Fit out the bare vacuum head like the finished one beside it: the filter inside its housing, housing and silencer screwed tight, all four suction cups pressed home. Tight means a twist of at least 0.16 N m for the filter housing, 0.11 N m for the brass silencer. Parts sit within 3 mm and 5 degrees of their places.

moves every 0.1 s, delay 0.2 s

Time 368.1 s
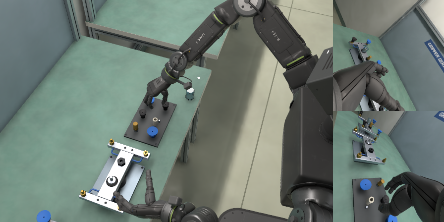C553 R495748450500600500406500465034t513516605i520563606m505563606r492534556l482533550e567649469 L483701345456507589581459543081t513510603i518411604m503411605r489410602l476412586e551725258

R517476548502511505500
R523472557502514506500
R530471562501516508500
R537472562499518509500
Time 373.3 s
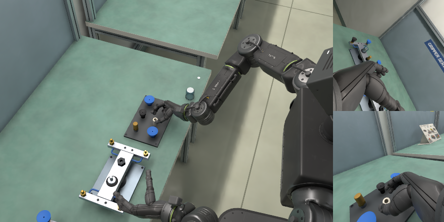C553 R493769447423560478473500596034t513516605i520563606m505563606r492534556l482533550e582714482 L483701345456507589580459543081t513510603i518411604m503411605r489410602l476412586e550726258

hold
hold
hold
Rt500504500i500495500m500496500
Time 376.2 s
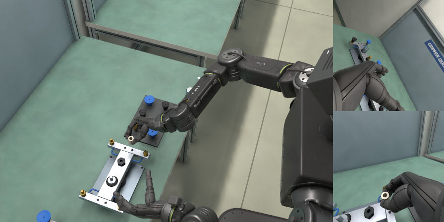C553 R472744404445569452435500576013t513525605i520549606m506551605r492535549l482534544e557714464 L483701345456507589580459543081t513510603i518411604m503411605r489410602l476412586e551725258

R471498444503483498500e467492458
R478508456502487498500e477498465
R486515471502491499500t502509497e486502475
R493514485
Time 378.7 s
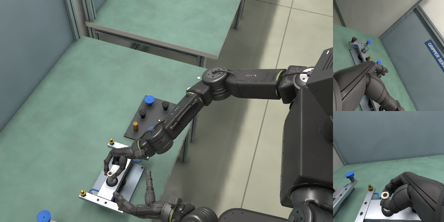C553 R459752379459567438418502557013t513525604i520550606m506551605r492535548l482534544e548718448 L483701345456507589580459543081t513510603i518411604m503411605r489410602l476412586e551726258

hold
R501501500
hold
hold
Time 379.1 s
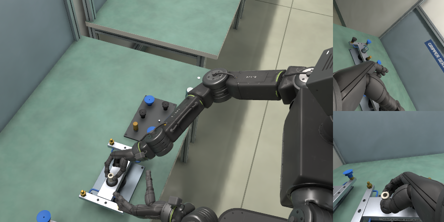C553 R459755379459567438418502557013t513525604i520550606m506551605r492535548l482534544e548720448 L483701345456507589581459543081t513510603i518411604m503411605r489410602l476412586e551726258

hold
Rt501504499i499498499m500498499
Rt500499500i500499500m500499500
Ri500501500m500501500
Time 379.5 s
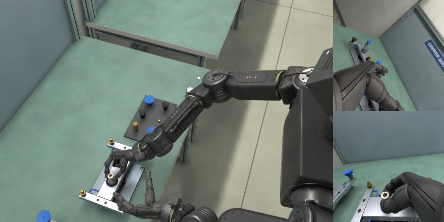C553 R459755379459567438418502557013t513525604i520550606m506551605r492535548l482534544e548720447 L483701345456507589581459543081t513510603i518411604m503411605r489410602l476412586e551726258

Rt500499500i500501500m500502500
Rt500498500i500502500m500503500
Rt500497500i500503500m500503500
Rt500492500i500511500m500508500r500500502l500499502
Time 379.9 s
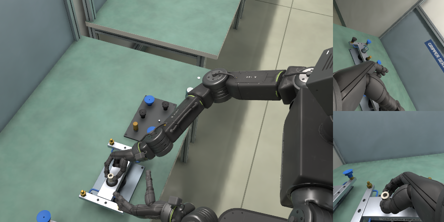C553 R459755379459567438418502557017t513523604i520551606m506553605r492535548l482534544e548720447 L483701345456506589581459543081t513510603i518411604m503411605r489410602l476412586e551726258

Rt500487500i500515500m500513500l500499503
Rt500485500i500517500m500516500r500497503
Rt499490500r500498503
Rr500499503l500500501
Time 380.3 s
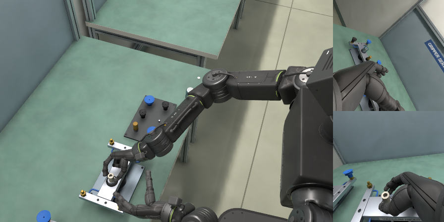C553 R459755379459567438418502557039t513513605i521564606m506565605r492535550l482533546e548720447 L483701345456507589581459543081t513510603i518411604m503411605r489410602l476412586e551726258

Rt500499500i499502499r500500502l500500501
Rl500500501
Rr500501502l501500503
R502492501
R502480502l500500501e496487505
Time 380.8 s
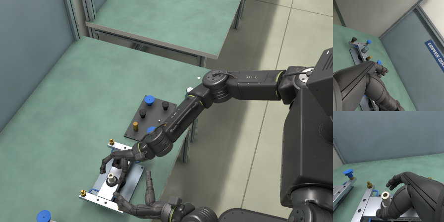C553 R459755379459567438418502557054t513506605i520573605m506573605r492533554l482533548e548720447 L483701345456506589581459543081t513510603i518411604m503411605r489410602l476412586e551726258

R508471511502498498500
R518470527505496496500
R529477542508494494500
R536485552510492494500e525474549
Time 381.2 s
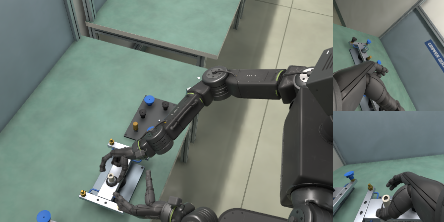C553 R460750380460568438417502556054t513506605i520573605m506573605r492534555l482533550e548715452 L483701345456506589581459543081t513510603i518411604m503411605r489410602l476412586e551725258

R539493556511491493500e531474550
R540498557511491493500e534474547
R540501558512491493500
R540503557512491493500
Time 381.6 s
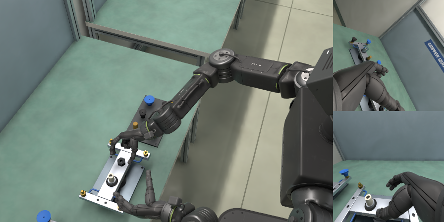C553 R470745396469576443413502550054t513506605i520573605m506573605r492534555l482533550e557707467 L483701345456506589581459543081t513510603i518411604m503411605r489410602l476412586e551725258

R540504558512491494500
R540506557512491494500
R540506557512491494500e545479530
R540507557513491494500
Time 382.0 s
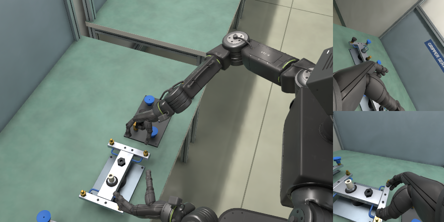C553 R482747415479585451409501542054t513506605i520573605m506573605r492534555l482533550e570701480 L483701345456506589581459543081t513510603i518411604m503411605r489410602l476412586e551725258

R540508557513491495500
R540508557513491495500
R540509556513491495500
R540509556513491496500
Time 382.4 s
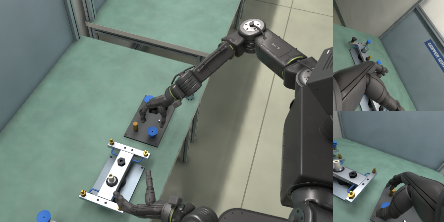C553 R494749433488592462406501533054t513506605i520573605m506573605r492534555l482533550e584695488 L483701345456507589581459543081t513510603i518411604m503411605r489410602l476412586e551725258

R540510556513491496500
R540510556513491497500
R540511555513491497500
R539511555514491497500
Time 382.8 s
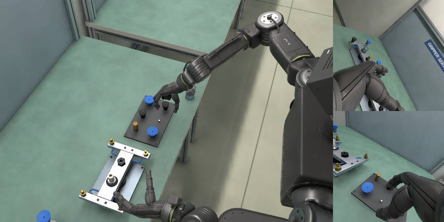C553 R506753452494597475403501524054t513506605i520573605m506573605r492534555l482533550e599692492 L483701345456507589581459543081t513510603i518411604m503411605r489410602l476412586e551725258

R538511554513491498500
R537511552513492498500
R534509546511493499500
R529508538510494499500
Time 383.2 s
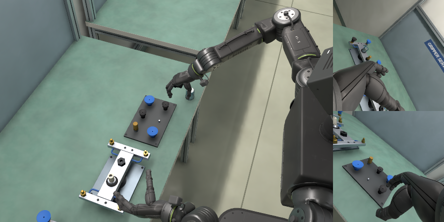C553 R518756470498599488401500514054t513506605i520573605m506573605r492534555l482533550e612690493 L483701345456507589581459543081t513510603i518411604m503411605r489410602l476412586e551725258

R521505527507496499500
R512503516
hold
R502500502
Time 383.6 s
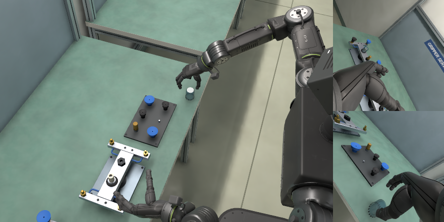C553 R527759482500600498400500508054t513506605i520573605m506573605r492534555l482533550e619688492 L483701345456507589581459543081t513510603i518411604m503411605r489410602l476412586e551726258

hold
hold
R501499499
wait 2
R500499498
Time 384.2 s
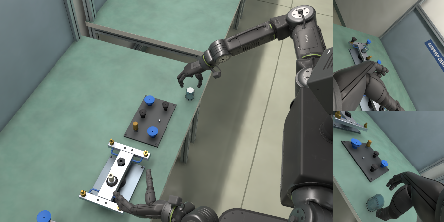C553 R527759484500600499400500507054t513506605i520573605m506573605r492534555l482533550e620688492 L483701345456507589581459543081t513510603i518411604m503411605r489410602l476412586e551726258

hold
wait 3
R502511499501499500500
R503522499
R503530499
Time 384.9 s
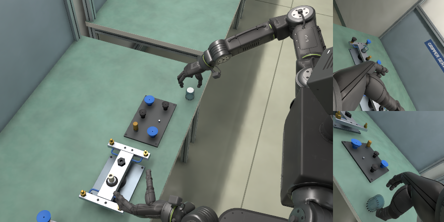C553 R527759483500600499400500507054t513506605i520573605m506573605r492534555l482533550e619688492 L483701345456507589581459543081t513510603i518411604m503411605r489410602l476412586e551726258

R502530499
R501521499
R501511499
hold
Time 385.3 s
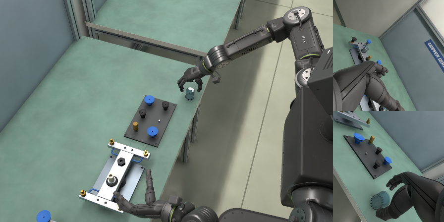C553 R528768483500600500400500506054t513506605i520573605m506573605r492534555l482533550e616690492 L483701345456507589580459543081t513510603i518411604m503411605r489410602l476412586e551726258

hold
R501500499
hold
Rt500503500i500496500m500497500
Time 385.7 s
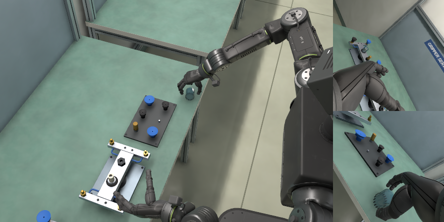C553 R528770483500600500400500507054t513506605i520573605m506573605r492534555l482533550e616691492 L483701345456507589581459543081t513510603i518411604m503411605r489410602l476412586e551726258

Rt500505500i500494500m500495500
Ri500494500m500495500
Rt500504500i500495500m500495500
Rt500504500i500495500m500495500
Rt500504500i500496500m500495500
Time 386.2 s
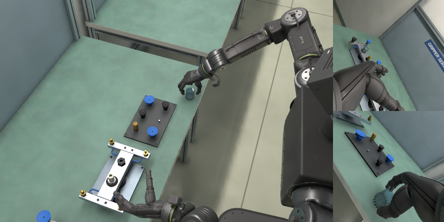C553 R528770483500600500400500507043t513511605i520566605m506567605r492534555l482533550e616691492 L483701345456507589581459543081t513510603i518411604m503411605r489410602l476412586e551726258

Rt500504500i500496500m500495500
Rt500504500i500496500m500495500
Rt500504500i500496500m500495500
Rt499500500i500496501m499500500
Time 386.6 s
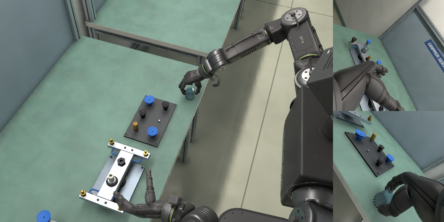C553 R528770483500600500400500507034t513515605i520561605m506561605r492534555l482533550e616691492 L483701345456507589581459543081t513510603i518411604m503411605r489410602l476412586e551726258

Rt500502499i500501500m500499499
Rt500508499i500499500m500497499r500500499
Rt501513498i500497499m500494499r500500497l501500498
Rt501513498i500495499m500493498
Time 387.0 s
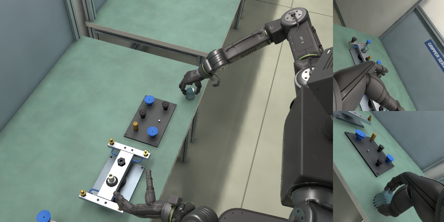C553 R528770483500600500400500507033t513516604i520560605m505561605r492534555l482533550e616691492 L483701345456507589581459543081t513510603i518411604m503411605r489410602l476412586e551726258

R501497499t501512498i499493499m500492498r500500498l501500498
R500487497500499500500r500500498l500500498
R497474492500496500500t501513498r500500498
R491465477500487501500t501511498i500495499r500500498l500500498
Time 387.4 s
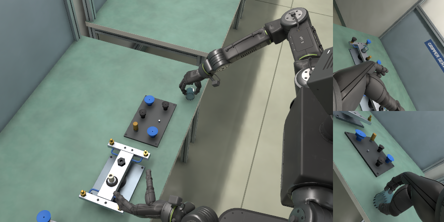C553 R528769483500600500400500506030t513517605i520559606m506560605r492534552l482533547e616690492 L483701345456507589581459543081t513510603i518411604m503411605r489410602l476412586e551726258

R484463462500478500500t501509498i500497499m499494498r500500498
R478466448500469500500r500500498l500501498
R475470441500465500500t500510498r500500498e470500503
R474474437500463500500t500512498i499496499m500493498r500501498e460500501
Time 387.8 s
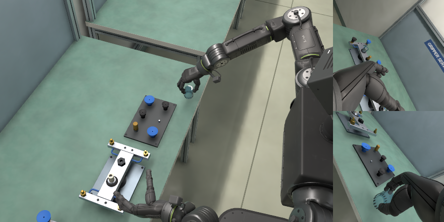C553 R524759474500600501401500488030t514517604i520559605m505560605r492534550l482533545e615689493 L483701345456507589581459543081t513510603i518411604m503411605r489410602l476412586e551726258

R473476436500462500500t500513498i499495499l500501499e455499500
R473478436500462500500r499501499e449500497
R473479436499462500500r499501499l500501499e446501494
R473480435499462500500e442500490
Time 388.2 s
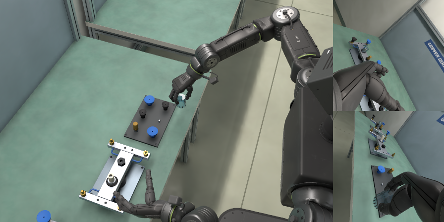C553 R515751454500600501414501449030t513517605i520559605m505560605r492535548l482535543e602689492 L483701345456507589580459543081t513510603i518411604m503411605r489410602l476412586e550726258

R473481434499462500500e438501485
R473481434500461501500e434500479
R473482434500461501500
R473482434500461501500
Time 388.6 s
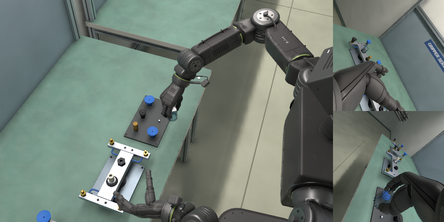C553 R507745433500600501442501418030t513517605i520559605m505560605r491535547l482535543e583690488 L483701345456507589580459543081t513510603i518411604m503411605r489410602l476412586e551725258

R473483435499462500500
R474484436499463500500
R476485440499465500500e441501451
R480488448500470500500
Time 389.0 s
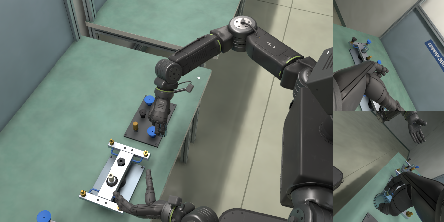C553 R498740413500600501481501402030t513517605i520559605m505560605r491535547l482535543e562691476 L483701345456507589580459543081t513510603i518411604m503411605r489410602l476412586e550726258

R484490459500476501500
R491493474500485501500
R496496487
hold
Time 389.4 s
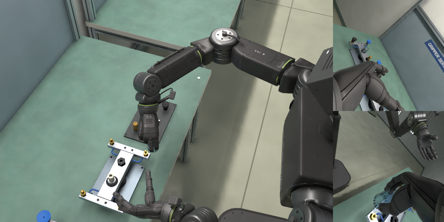C553 R492737398500600500510500401030t513517605i520559605m505560605r491535547l482535543e549691463 L483701345456506589580459543081t513510603i518411604m503411605r489410602l476412586e551725258

hold
R501499500
hold
hold
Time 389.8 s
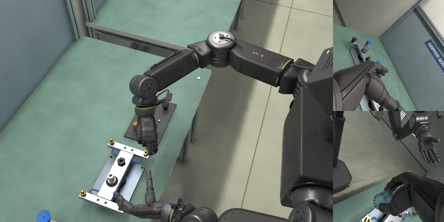C553 R492736397500600500512500401030t513517605i520559605m505560605r491535547l482535543e548691461 L483701345456507589580459543081t513510603i518411604m503411605r489410602l476412586e551725258

hold
hold
R502500502
hold
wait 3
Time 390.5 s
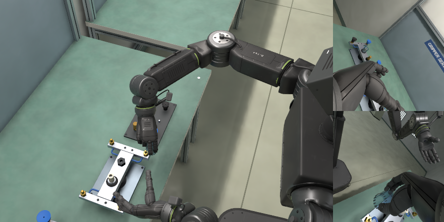C553 R492737397500600500512500401030t513517605i520559605m505560605r491535547l482535543e548691461 L483701345456507589581459543081t513510603i518411604m503411605r489410602l476412586e551725258

B503503500
B511510500
Rt499512497r500501500 B522520500
L497502497501500500500 B532530500
B539536500
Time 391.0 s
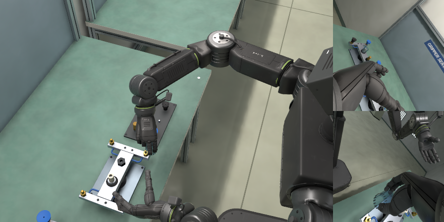C553 R490736396499600500512500401030t513517605i520559605m505560605r491535547l482535543e542691458 L481700344456507589581460543081t513510603i518411604m503411605r489410602l476412586e545725255

B542539500
L501499499 B541537499
B535532499
B526524500
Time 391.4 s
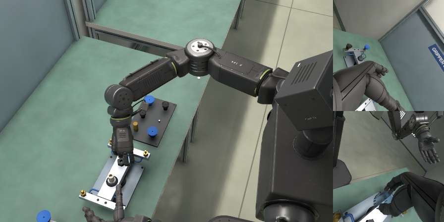C553 R469737384500600500512500401030t512517604i520558605m505560605r491536547l482535543e523691447 L459701332456506589581459543081t513510603i518411604m503411605r489410602l476412586e526726244

B514514500
hold
hold
hold
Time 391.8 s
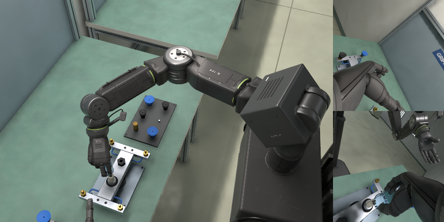C553 R458737377500600501512501401030t512517604i519558605m505560605r491536547l482535543e515691443 L448701325456506590581459542081t513510603i518411604m503411605r489410602l476412586e517726239

R499500500
Rt501513498
hold
hold
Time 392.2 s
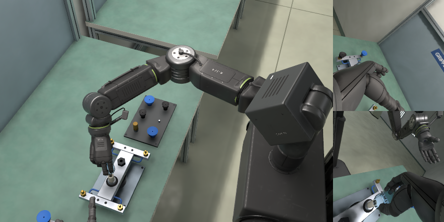C553 R459736378500600500512500401030t512517604i520558605m505560605r491536547l482535543e514691442 L449700326456506590581459542081t513510603i518411604m503411605r489410602l476412586e517726239

hold
hold
hold
hold
